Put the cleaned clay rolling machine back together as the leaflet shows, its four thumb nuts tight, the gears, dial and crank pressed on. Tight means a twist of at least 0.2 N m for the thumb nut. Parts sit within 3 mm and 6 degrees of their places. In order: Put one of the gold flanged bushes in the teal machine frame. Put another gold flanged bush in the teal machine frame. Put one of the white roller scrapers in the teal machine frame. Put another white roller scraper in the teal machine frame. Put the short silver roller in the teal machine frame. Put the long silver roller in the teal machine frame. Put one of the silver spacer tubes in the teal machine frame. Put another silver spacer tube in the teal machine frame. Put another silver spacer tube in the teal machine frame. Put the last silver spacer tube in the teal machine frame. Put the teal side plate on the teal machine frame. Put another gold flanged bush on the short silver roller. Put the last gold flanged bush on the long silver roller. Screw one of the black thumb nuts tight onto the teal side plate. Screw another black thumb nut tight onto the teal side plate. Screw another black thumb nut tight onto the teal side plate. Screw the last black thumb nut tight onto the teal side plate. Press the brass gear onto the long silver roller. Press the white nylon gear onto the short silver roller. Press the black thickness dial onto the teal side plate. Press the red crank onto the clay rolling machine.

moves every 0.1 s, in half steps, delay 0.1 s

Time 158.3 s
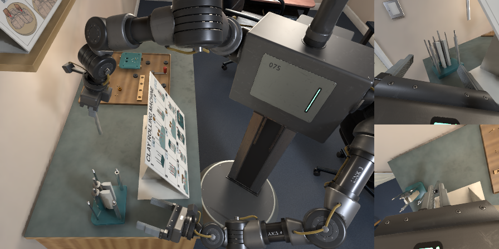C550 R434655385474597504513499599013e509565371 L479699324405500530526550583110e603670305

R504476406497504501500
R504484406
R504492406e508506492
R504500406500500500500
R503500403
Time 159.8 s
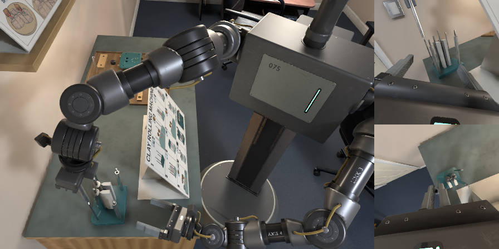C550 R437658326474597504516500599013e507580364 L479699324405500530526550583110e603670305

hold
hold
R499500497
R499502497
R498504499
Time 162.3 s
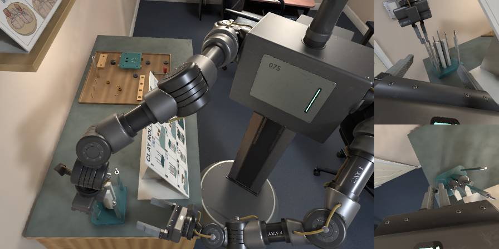C550 R437692326474597504516500599013e504599358 L479699324405500530526550583110e603670305

R500528500
R500518500
R500514500e499518497
R500508500
R500506500
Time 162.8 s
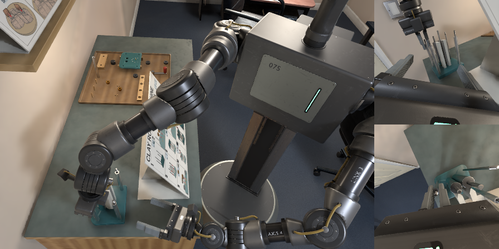C550 R437698326474597504516500599013e504604357 L479699324405500530526550583110e603670305

hold
hold
R500502500500500500514
R500502500500500500508
hold
hold
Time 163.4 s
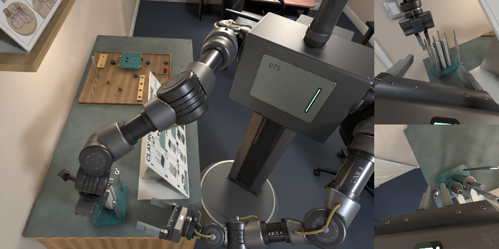C550 R437698326474597504516500599026e504606357 L479699324405500530526550583110e603670305

hold
hold
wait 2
R500490500
R500476500
R500454500
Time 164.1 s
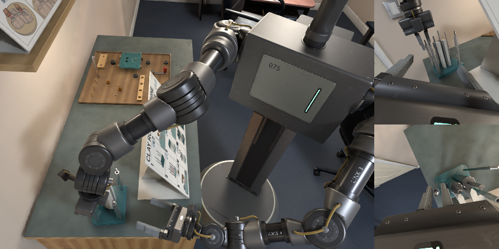C550 R437697326474597504516500599021e504605357 L479699324405500530526550583110e603670305

R501434503
R501418507
R501416518500498500505
R500440546
R498472578501496498503
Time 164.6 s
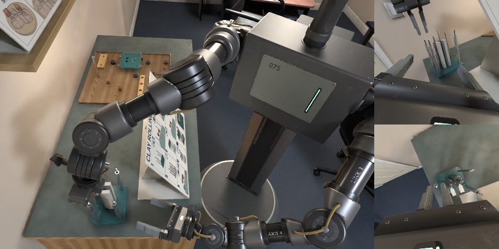C550 R437679328474596503515501599025e507594358 L479699324405500531526550583110e603670305

R497494597501494498500
R496500599500494500500
R496502599502494501500
R498502600502494501503
R498502600500494500500
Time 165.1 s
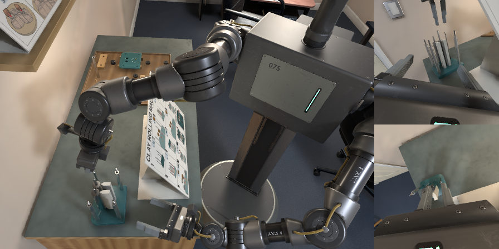C550 R436678353474596502510500600024e512588358 L479699324405500531526550583110e603670305

R496502599500494500505
R493504600501494498500
R495504601503494499500
R496502599502494501500
R496500599500494500500e459486523
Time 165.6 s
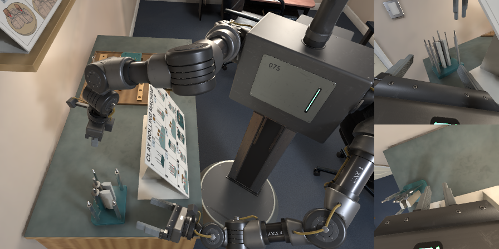C550 R435679378474597501504500600029e507586360 L479699324405500531526550583110e603670305

R496500599500494500500
R494502598500494500503
R491504599
R490506598501498498500
R487508599501498498500
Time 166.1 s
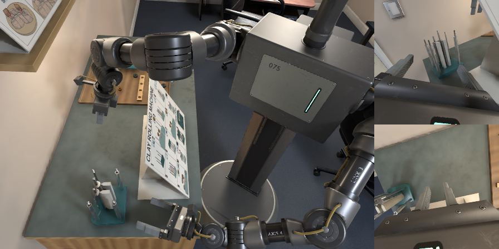C550 R433679403474596499499500600032e495584368 L479699324405500531526550583110e603670305

R486508597500498500500
R485508598e431494562
R483508598
R481508597
R481510597
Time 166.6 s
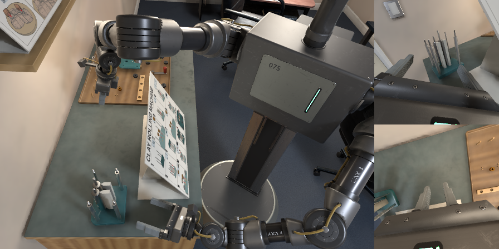C550 R429681429474597499498500600032e476583383 L479699324405500530526550583110e603670305

R480510596
R479510598
R481508599
R483508598
R481508597
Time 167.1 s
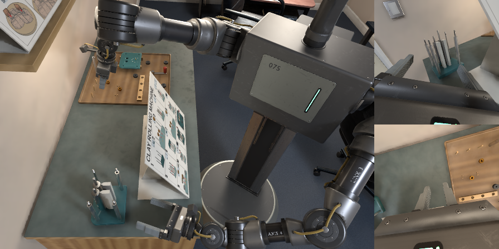C550 R423684453474597499498500600032e461585403 L479699324405500530526550583110e603670305

R480510596
R476510594
R472508593e474510589
R469506591
R463506589
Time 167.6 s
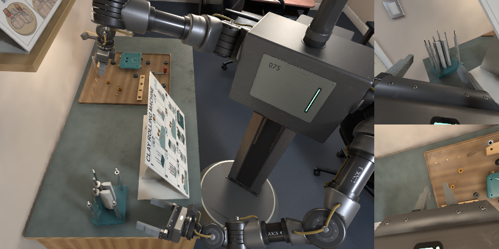C550 R417686478474597499498500600032e452589426 L479699324405500530526550583110e603670305

R458508586
R454510585
R451510586
R451510586
R450512585
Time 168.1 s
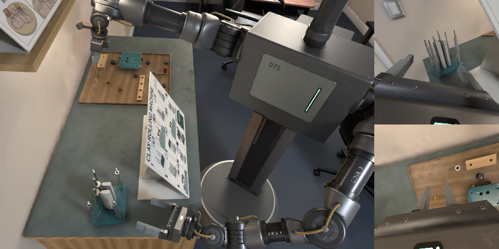C550 R405689500475597499498501600032e449595450 L479699324405500530526550583110e603670305

R453520578
R469540552
R485556524
R495550507
R500530500
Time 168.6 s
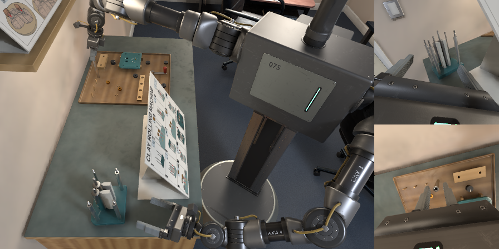C550 R397699514474597499498501600032e450605470 L479699324405500530526550582110e603670305

R501512498
hold
hold
hold
R500500496500500500494
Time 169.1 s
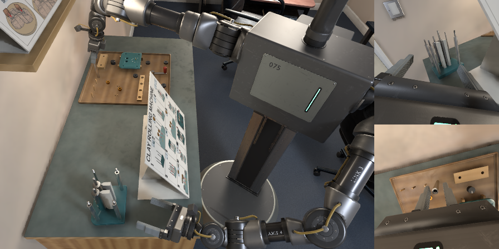C550 R397701514474597499498500600032e450607471 L479699324405500530526550583110e603670305

R500500496500500500468
R500500496
hold
hold
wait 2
R500490500
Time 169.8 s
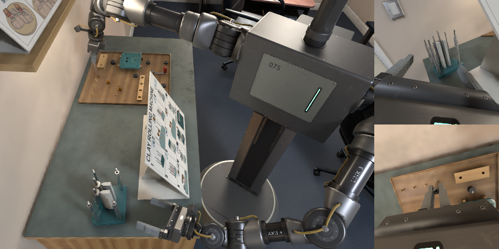C550 R397701514474597500498500600013e450607470 L479699324405500531526550583110e603670305

R500476500
R501454498
R502438495
R516438474
R530448452
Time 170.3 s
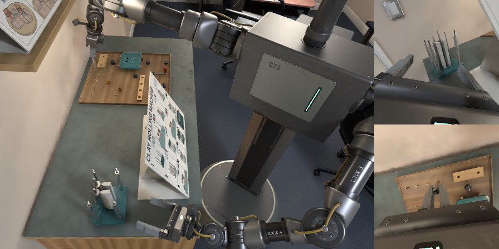C550 R397692513474597499498500600013e450603469 L479699324405500531526550582110e603670305

R541468433
R545484422
R549494414
R551496415e505474408
R552494418
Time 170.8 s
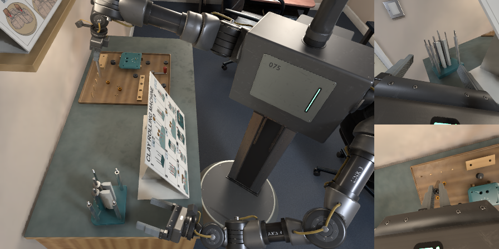C550 R408686494473596499498500600013e449593447 L479699324405500530526550583110e603670305

R552494418
R552494416
R550496415
R549494414
R549492414
